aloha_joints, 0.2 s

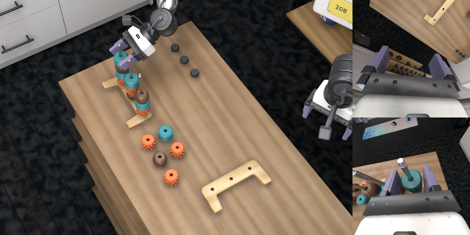R joints 67 85 -95 110 -1 -47 -77, 510 -563 145, 82 -38 -42, -42 -91 0, 53. L joints 92 24 -65 96 95 -115 73, 508 89 385, 0 0 -100, 0 -100 0, 94. Torso joints 355. Camera 1292 206 1516, -44 -31 -85, -58 81 0
[1.601, 0.419, -1.138, 1.672, 1.649, -2.010, 1.277, 1.00, 1.163, 1.485, -1.660, 1.916, -0.023, -0.817, -1.347, 0.56, 0.355]

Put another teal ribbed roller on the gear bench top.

[1.601, 0.419, -1.138, 1.672, 1.650, -2.010, 1.277, 1.00, 1.163, 1.486, -1.660, 1.916, -0.023, -0.818, -1.347, 0.30, 0.355]
